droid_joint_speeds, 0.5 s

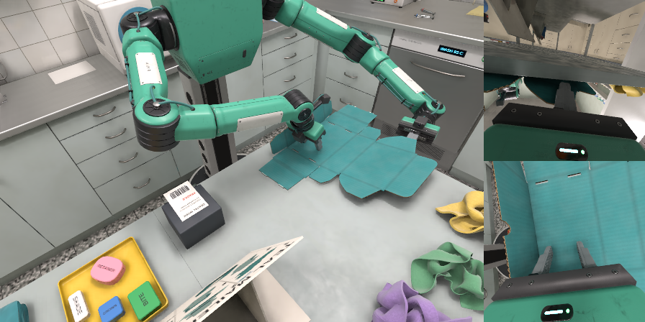R joints 79 20 -99 100 -94 55 -19, 503 81 18, -6 42 -90, 99 14 0, 49. L joints 49 43 -62 53 -19 69 -109, 704 290 15, 24 -97 -7, 97 24 0, 0. Torso joints 654. Camera 997 -460 625, -64 35 -68, 55 83 -10

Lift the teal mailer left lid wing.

[0.00, 0.00, 0.00, 0.00, 0.00, 0.00, 0.00, 0.55, 0.06, 0.12, 0.00, 0.27, -0.04, -0.07, 0.17, 1.00, 0.000]
